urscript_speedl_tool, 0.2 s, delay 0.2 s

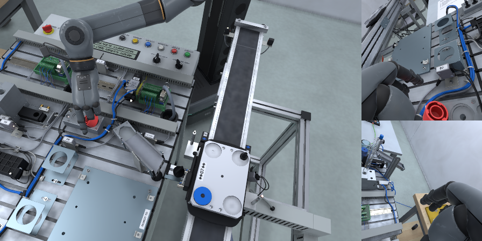R -337 280 815, 0 100 0, -87 0 -49, 96, tips 17 -13 122, 29 106 124, 6 107 125, -18 107 121. L -219 645 405, 0 100 1, -19 0 98, 70, tips 17 13 122, 29 -105 124, 6 -44 75, -13 -40 67. Camera 1514, 7 85 52, 100 -8 0

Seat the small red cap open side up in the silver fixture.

speedl(in_tool([0.000, 0.000, 0.000, 0.00, 0.00, 0.00]), a=5) # right
rq_move(0) # right
set_thumb([0.000, 0.000, 0.000]) # right
set_index([0.000, 0.000, 0.000]) # right
set_middle([0.000, 0.000, 0.000]) # right
set_ring([0.000, 0.000, 0.000]) # right
speedl(in_tool([0.003, 0.000, 0.014, 0.00, 0.00, -0.05]), a=5) # left
rq_move(99) # left
set_thumb([0.000, -0.018, 0.005]) # left
set_index([-0.001, 0.032, 0.014]) # left
set_middle([0.000, 0.000, -0.005]) # left
set_ring([0.000, 0.000, 0.000]) # left
